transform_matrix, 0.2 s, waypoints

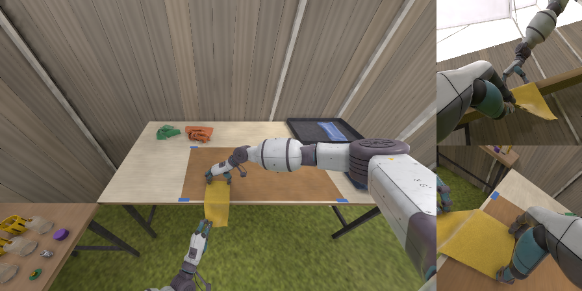R 612 -5 820, 0 2 -100, 7 100 2, 91, tips 21 2 153, 30 114 155, 6 113 155. L 399 48 753, 86 -35 -38, -41 0 -91, 0, tips 18 -48 153, 30 -62 155, 6 -64 154. Base. Head 0 42. Camera 118 0 1550, 74 0 -67, 0 -100 0
right matrix: -0.997 0.073 0.004 0.612 0.073 0.997 0.017 -0.005 -0.002 0.017 -1.000 0.820; gripper: 0.091; thumb: 0.021 0.002 0.153; index: 0.030 0.114 0.155; middle: 0.006 0.113 0.155
left matrix: -0.315 -0.407 0.857 0.399 -0.938 -0.004 -0.346 0.048 0.145 -0.913 -0.381 0.753; gripper: 0.000; thumb: 0.018 -0.048 0.153; index: 0.030 -0.062 0.155; middle: 0.006 -0.064 0.154
base: 0.000 0.000 0.000
head: -0.001 0.732

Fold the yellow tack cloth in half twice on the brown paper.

right matrix: -0.997 0.072 -0.001 0.612 0.072 0.997 0.009 -0.006 0.001 0.009 -1.000 0.816; middle: 0.007 0.114 0.155
left matrix: -0.318 -0.383 0.867 0.413 -0.938 -0.004 -0.346 0.046 0.136 -0.924 -0.358 0.733; thumb: 0.024 -0.075 0.143; index: 0.029 -0.044 0.147; middle: 0.007 -0.057 0.151
head: -0.001 0.731
